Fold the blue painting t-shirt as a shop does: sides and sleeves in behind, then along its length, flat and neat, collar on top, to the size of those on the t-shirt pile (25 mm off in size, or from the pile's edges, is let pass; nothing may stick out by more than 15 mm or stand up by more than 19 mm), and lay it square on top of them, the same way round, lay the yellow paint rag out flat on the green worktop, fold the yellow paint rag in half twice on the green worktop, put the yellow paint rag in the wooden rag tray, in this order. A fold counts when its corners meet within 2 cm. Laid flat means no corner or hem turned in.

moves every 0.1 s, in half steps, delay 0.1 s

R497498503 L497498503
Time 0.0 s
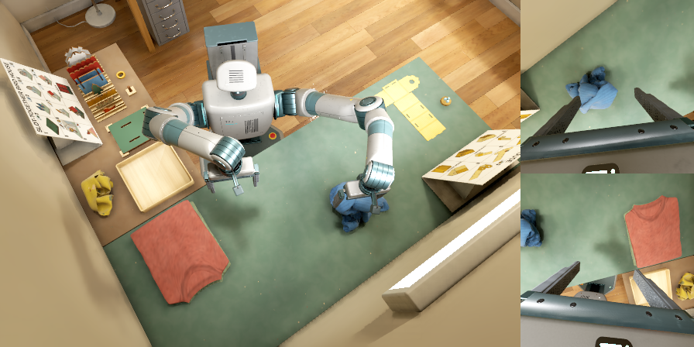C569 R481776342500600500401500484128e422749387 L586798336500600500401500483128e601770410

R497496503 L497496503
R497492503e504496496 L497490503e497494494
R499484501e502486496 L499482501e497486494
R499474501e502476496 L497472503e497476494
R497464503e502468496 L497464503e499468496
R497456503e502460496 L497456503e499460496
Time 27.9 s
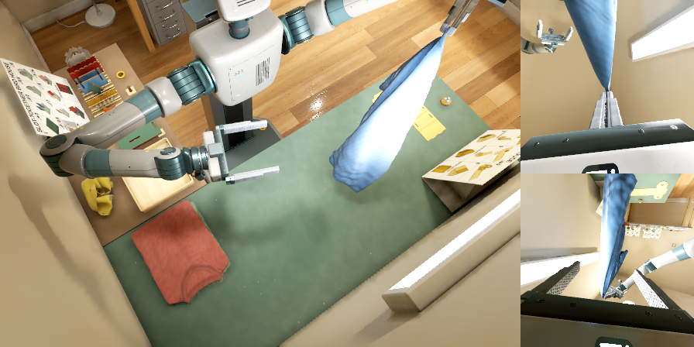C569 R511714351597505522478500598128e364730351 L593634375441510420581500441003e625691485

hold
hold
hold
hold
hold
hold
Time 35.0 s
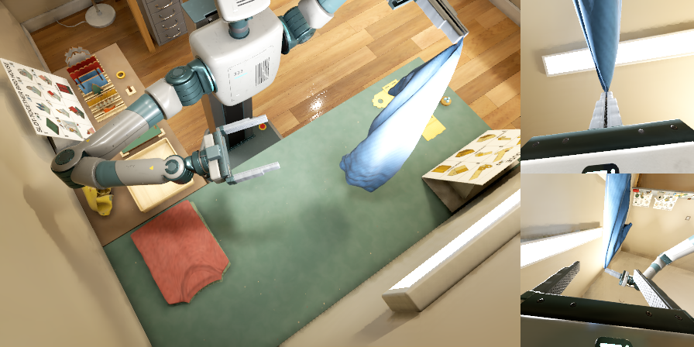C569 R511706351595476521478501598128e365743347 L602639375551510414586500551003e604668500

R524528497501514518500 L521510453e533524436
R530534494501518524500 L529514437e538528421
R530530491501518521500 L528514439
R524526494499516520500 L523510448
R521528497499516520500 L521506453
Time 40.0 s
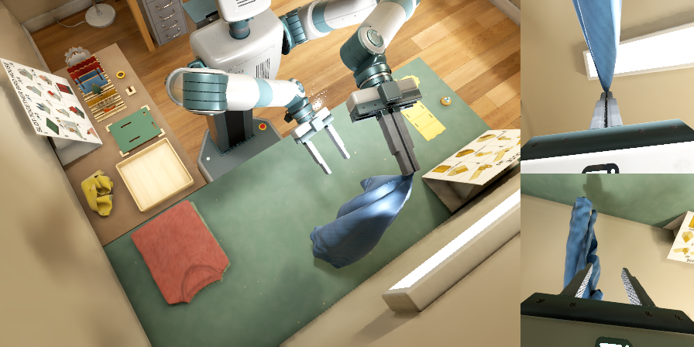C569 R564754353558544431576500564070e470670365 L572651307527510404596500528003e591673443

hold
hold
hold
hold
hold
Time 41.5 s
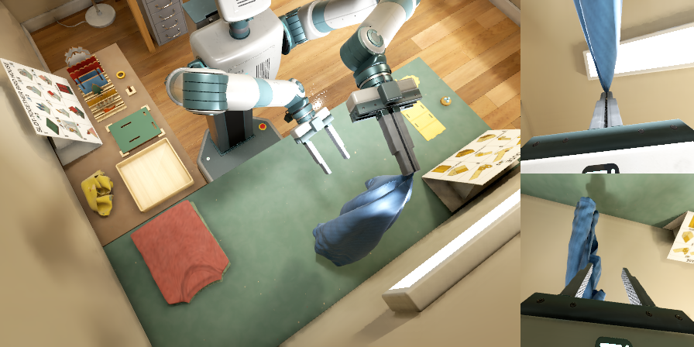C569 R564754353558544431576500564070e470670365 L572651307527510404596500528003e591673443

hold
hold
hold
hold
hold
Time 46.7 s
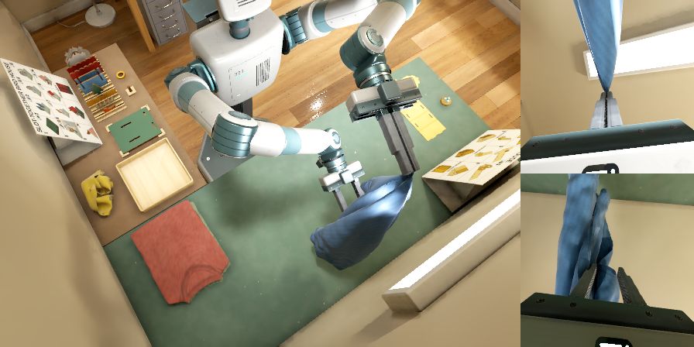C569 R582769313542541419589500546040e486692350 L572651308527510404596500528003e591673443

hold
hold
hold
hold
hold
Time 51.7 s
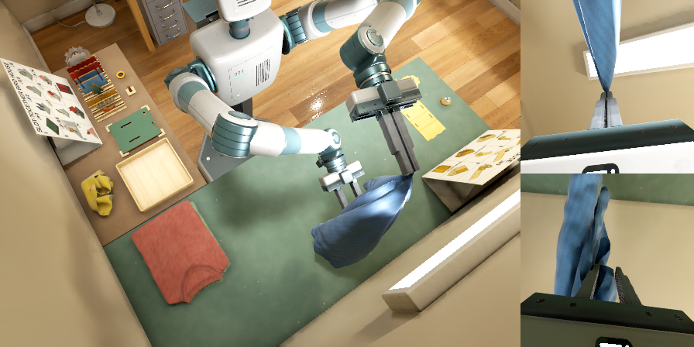C569 R582769313542541419589500546028e486692350 L572651308527510404596500528003e591673443

hold
R499498501500500500490
R497496503500500500490
R497496503500500500497
hold
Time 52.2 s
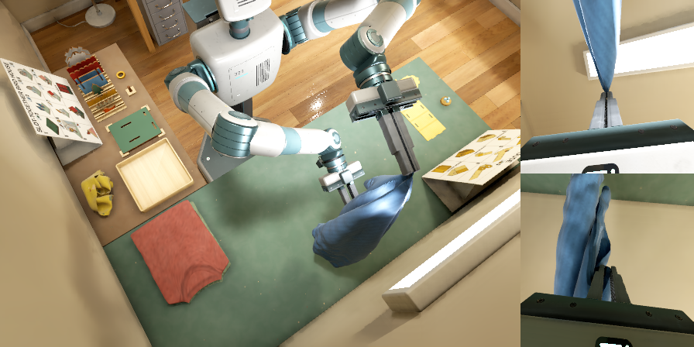C569 R582769313542541419589501546014e485692350 L572651308527510404596500528003e591673443

R499498501
R499498501499500499494
R499498501499500499494
hold
hold
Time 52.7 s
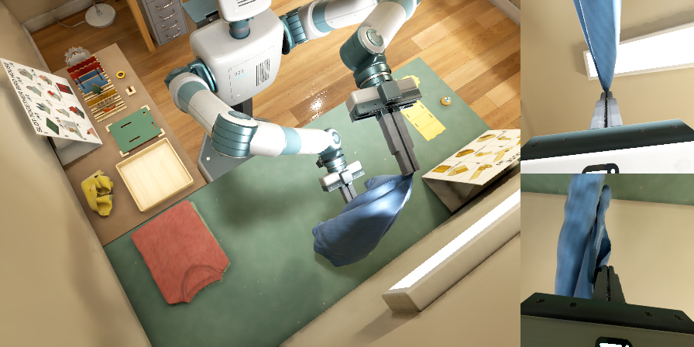C569 R582769313542540419589500546003e486693350 L572651308527510404596500528003e591673443

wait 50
R480492516 L505498509501500501500
R461484531500498500500 L515500516
R446480542500496500500 L522500521504498502500
R442478543500494500500 L525498524
R441480542 L525498524504498502500
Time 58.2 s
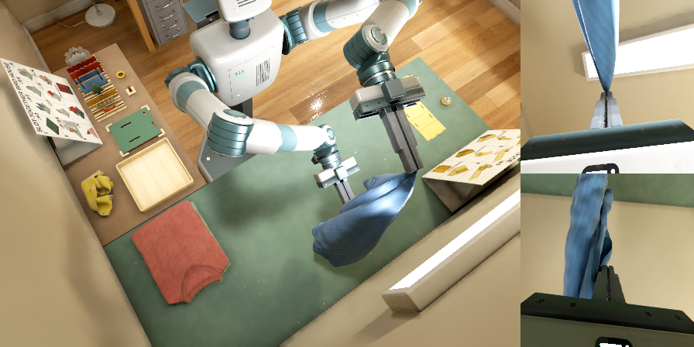C569 R576767318544540420588500548003e480688350 L575652310528512405596500528003e593673445

R439480540500496500500 L528500521504498502500
R443480542500496500500 L528502521504498502500
R443478542499496499500 L526504522504498502500e512502516
R446478542499496499500 L525502524504498502500
R443478542500496500500 L523500525
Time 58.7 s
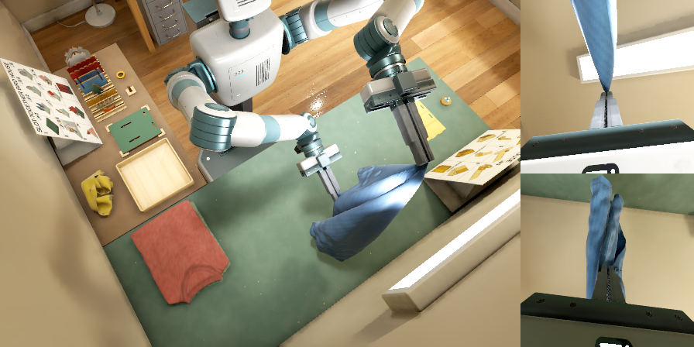C569 R563763326547540421586500551003e471683350 L582652314529515405596500529003e597673449

R443478539500496500500 L520498525504498502500
R442476535500496500500e456472511 L523500525
R442472529500496500500 L523500528504498502500
R443466521500496500500 L524502529504498502500
R443460509500496500500 L526502533504498502500
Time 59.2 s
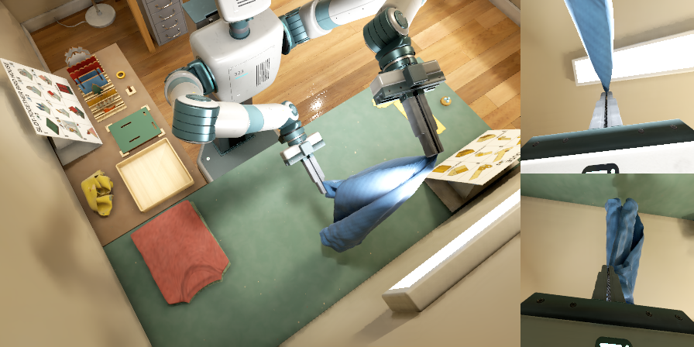C569 R551758334550539423584500554003e460676353 L587653319530518406595501531003e600674454

R441454498499496501500 L526504536504498502500
R441448487499496501500 L524508540
R440444479499496499500 L525510545504498502500
R440440474499496499500e376514479 L525512548506498500500
R442436470499496499500 L525512548
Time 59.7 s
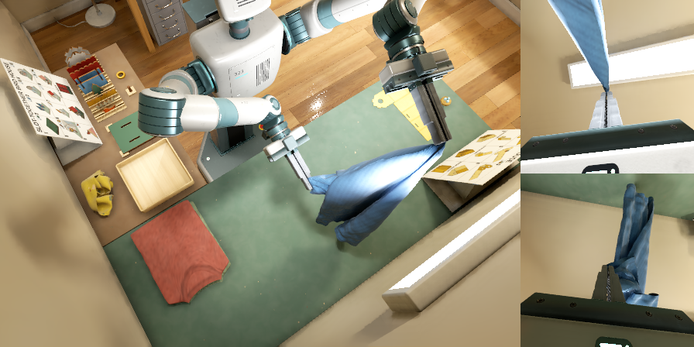C569 R539747332552539424582500557003e438673353 L593655327531521407595501532003e605675460

R442434467500496500500e371534476 L525512548504498502500e524506538
R442434464500496500500e373546476 L528510548504498502500
R442434464500494500500 L528510551504498502500
R443436465499494499500e387554485 L526508552504498502500
R446434468e399554488 L524510552504498502500
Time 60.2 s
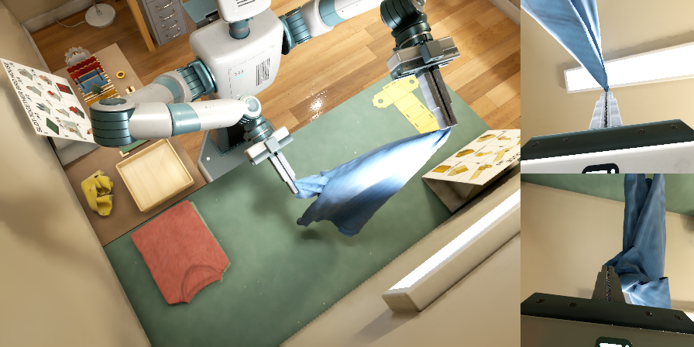C569 R527734324555539426580500560003e410682349 L599658336532524408594500533003e610677469

R449434471499496499500 L524508552504498502500
R454430472499496499500e422540502 L524510549504498502500
R460426472497496500500e435542498 L524508549504498502500
R466424475497496500500 L518508549504498502500
R474422478499496499500 L517508547504498502500
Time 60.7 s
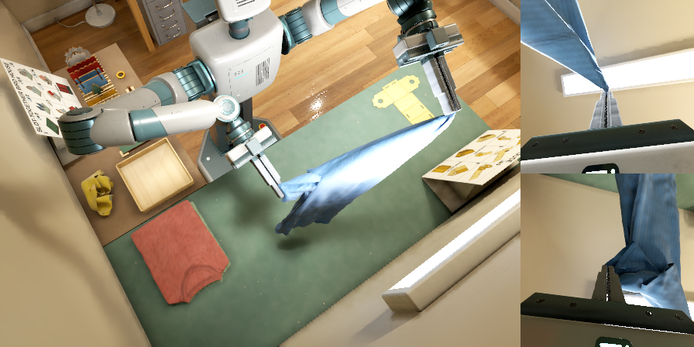C569 R517719317558538428578500563003e394691349 L604660347533527410594501534003e614679478

R485418481499496499500 L514510544504498502500
R493416484499496499500 L514512542504498502500
R499414487499496499500e501498499 L514512542504498502500
R500414489499496499500 L513512540506498500500
R503416489499496499500 L514512539506498500500
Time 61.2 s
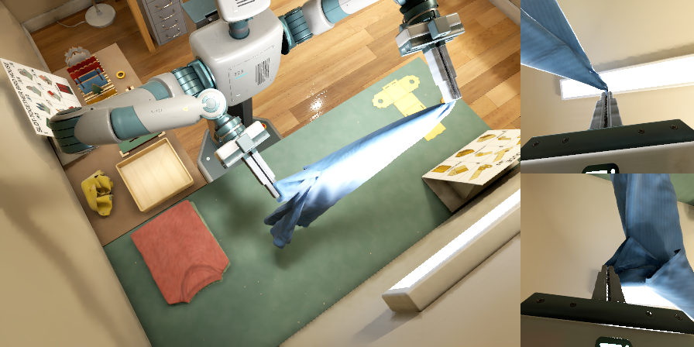C569 R514702313560537430576500565003e391691350 L607663355534530411593501536003e617681484

R503418489499496499500 L510512537
R503416489499494499500 L510510540504498502500
R505414490 L510510543504498502500e506506530
R503412492499496499500 L510510543504498502500
R503410492499496499500 L511510541504498502500
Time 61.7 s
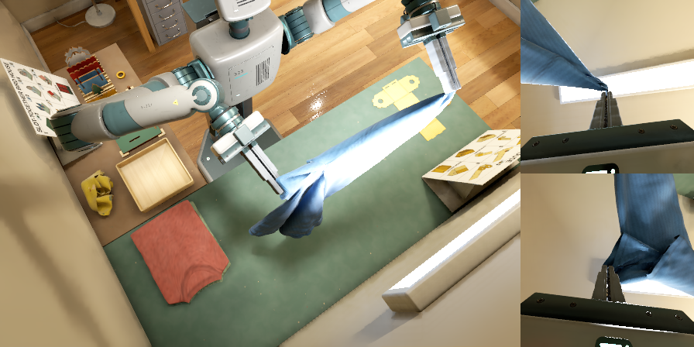C569 R516685310563537432573500568003e393687352 L610665363534533412593500537003e619683491

R505410490499496499500 L509510539504498502500
R505416490499496499500 L506510536504498502500
R503442492 L505506526
R500468497
hold
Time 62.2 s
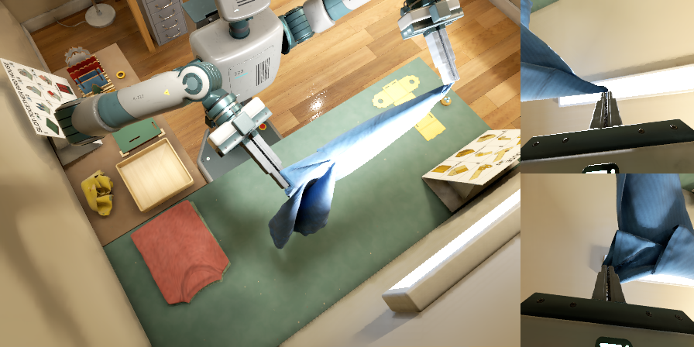C569 R517668308565537434571500570003e398683353 L612668370535536413593500538003e621684495

hold
hold
hold
hold
hold
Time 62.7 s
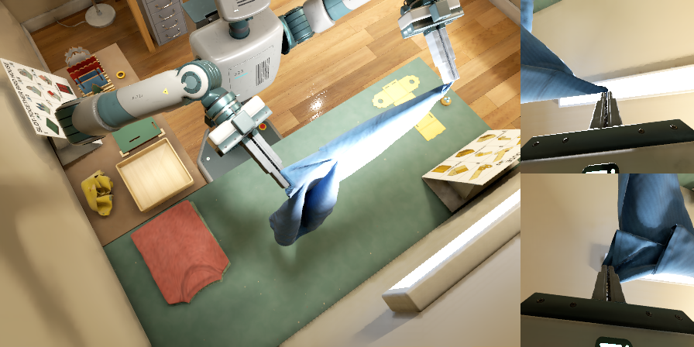C569 R517668307565536433572500570003e398683353 L612668370535536414593500538003e621684495

hold
hold
hold
hold
hold
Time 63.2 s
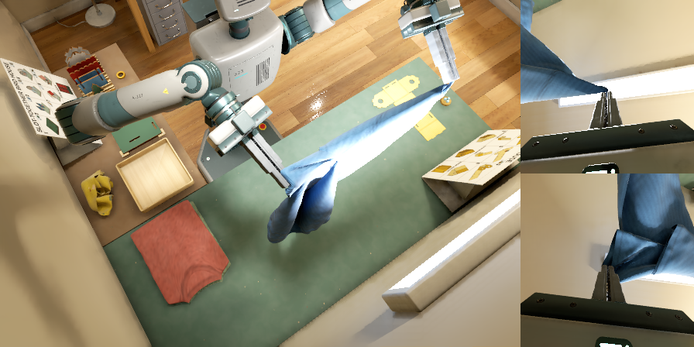C569 R517668307565536433572500570003e398683353 L612668370535536414593500538003e621684495

hold
hold
hold
hold
hold
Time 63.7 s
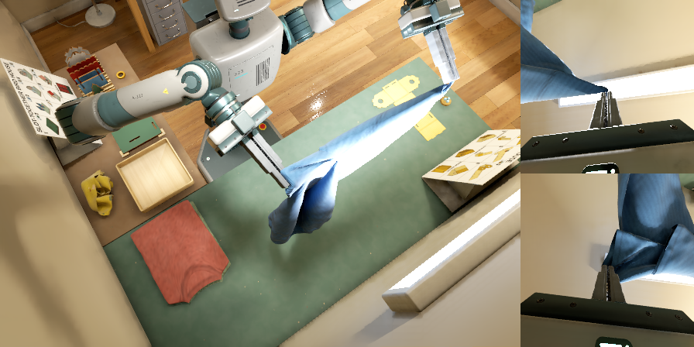C569 R517668307565536433572500570003e398683353 L612668370535536414593500538003e621684495

hold
hold
hold
hold
hold
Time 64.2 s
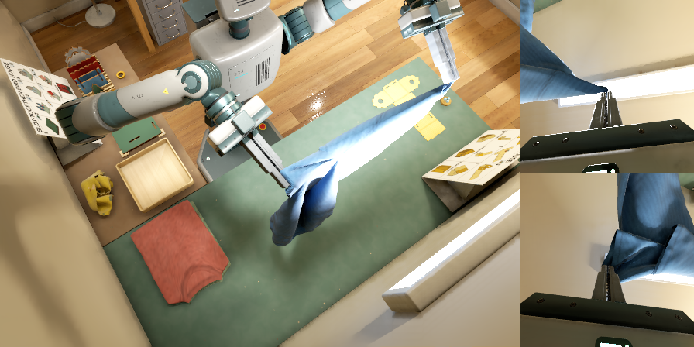C569 R517668307565536433572500570003e398683353 L612668370535536414593500538003e621684495

hold
hold
hold
hold
hold
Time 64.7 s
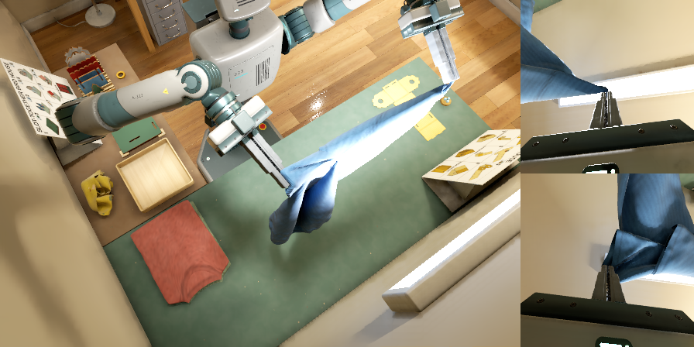C569 R517668307565536433572500570003e398683353 L612668370535536414593500538003e621684495

hold
hold
hold
hold
hold
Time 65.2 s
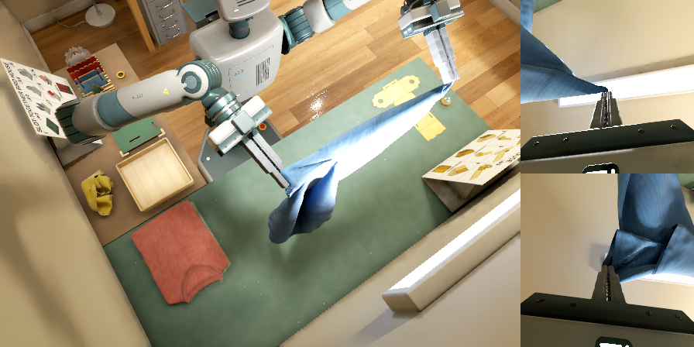C569 R517668307565536433572500570003e398683353 L612668370535536414593500538003e621684495

hold
hold
hold
hold
hold
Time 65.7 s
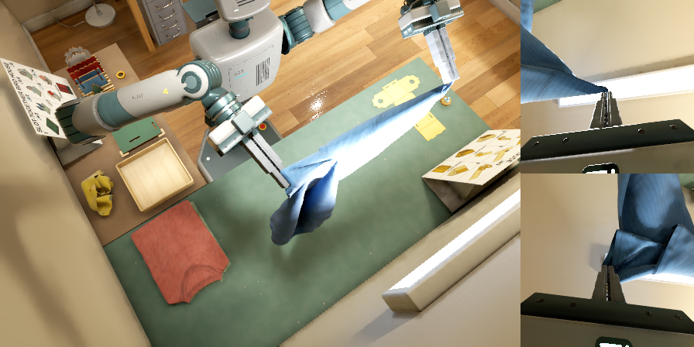C569 R517668307565536433572500570003e398683353 L612668370535536414593500538003e621684495

hold
hold
hold
hold
hold
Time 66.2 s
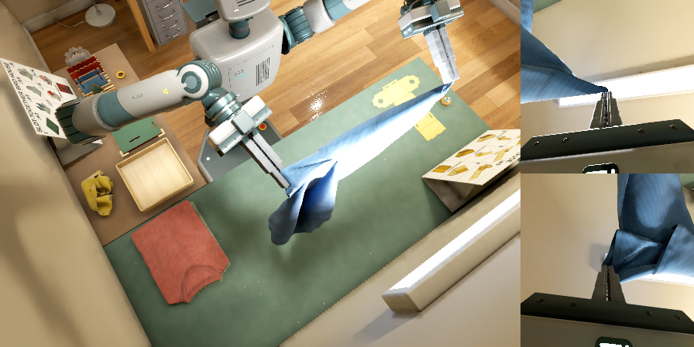C569 R517668307565536433572500570003e398683353 L612668370535536414593500538003e621684495

hold
hold
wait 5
R507482507497496497500e506494503 L500518500500504500500
R517466512496494496500 L501538499500506500500
R525454515495492494500 L501554499500508500500
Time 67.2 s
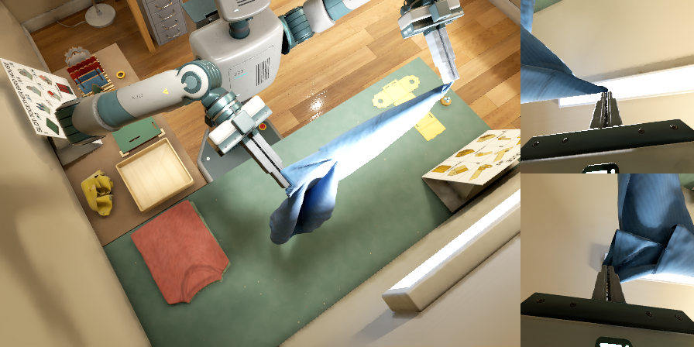C569 R517667308566535434571500571003e398683354 L612669370534536413593500537003e622686496

R529450517495490494500 L501558501500510500500
R529450517495490494500 L500558503500510500500
R526448516496490493500 L499558501500510500500e523536516
R526448516496490493500 L497556500500510500500
R525448515496490493500 L499558499500510500500
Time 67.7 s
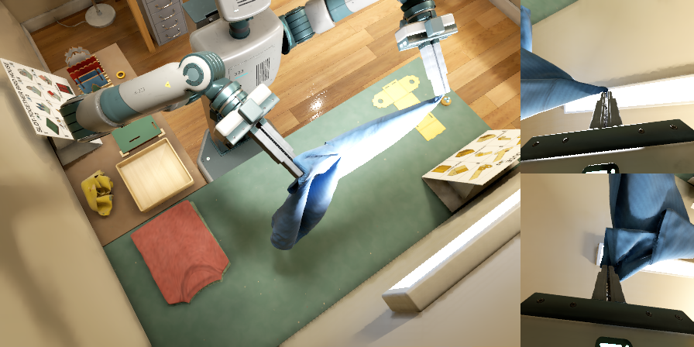C569 R524656311572531438566499575003e403680354 L612682369528536411595501530003e627694499

R525450515495492494500e523486504 L497558497500510500500
R526452516493492493500 L497556494499510499500
R529450519495492491500 L496556493500510500500
R529452519495490491500 L492554491500510500500
R532452520496490493500 L482554487500512500500
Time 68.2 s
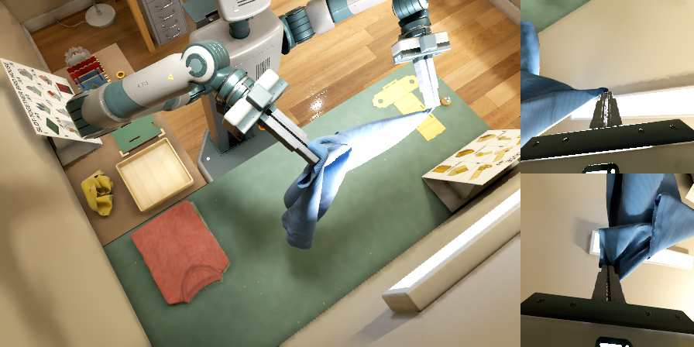C569 R530646314577525441561499579003e408677354 L612694368521536409597501523003e632702500

R532454517495490494500 L477552481500510500500e510518490
R535456520496490493500 L468550475500510500500
R535456522495490491500e531486504 L463548472501510499500
R533458524495490491500 L456548470500510497500
R533458524493492493500 L454546469499510499500
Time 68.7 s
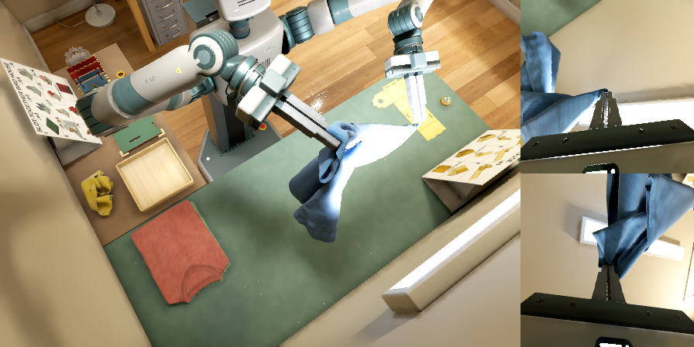C569 R538637317582520447555499584003e415674355 L606706362514536408599500515003e634705497

R533458524496492493500 L454548469500510500500
R535460522496490493500 L457546469500510500500
R536460524496490493500 L457546472500512500500e505510465
R535460522495490491500 L457546472500512500500
R533456524493490493500 L456546473500510500500
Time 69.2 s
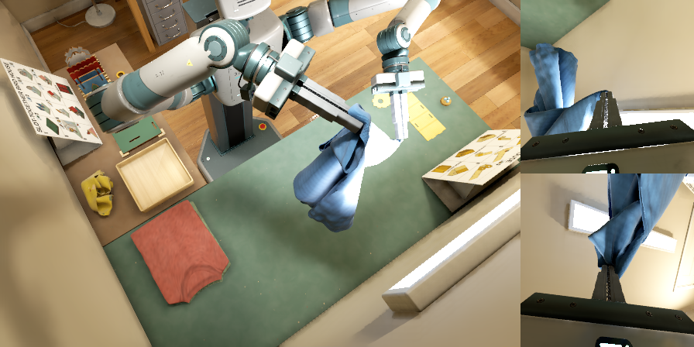C569 R546629322586514452549500587003e422672356 L597716355507535407600500508003e635707490

R530458524493492493500 L458544476500510500500
R521470516497494494500 L469530485
hold
hold
R496496504
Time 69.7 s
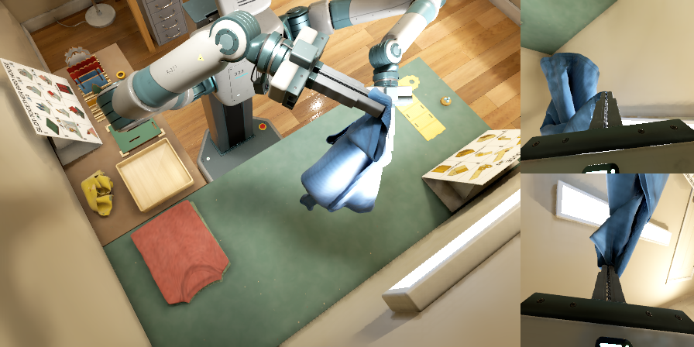C569 R552623325589510456545500590003e426671356 L591723351502535406600500503003e636709485

hold
hold
L499500501
hold
hold
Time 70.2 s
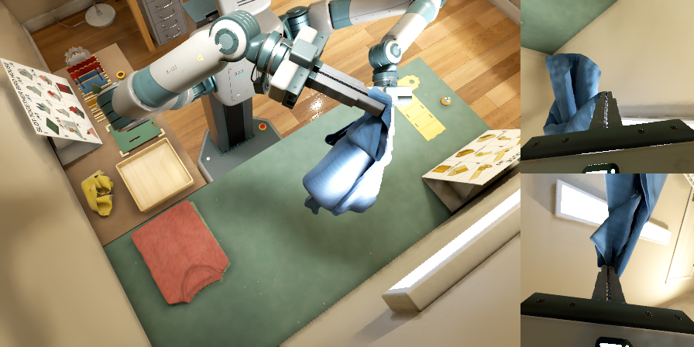C569 R552623325589510456544500590003e426671356 L591723351502535406600500503003e636709485

hold
hold
hold
hold
hold
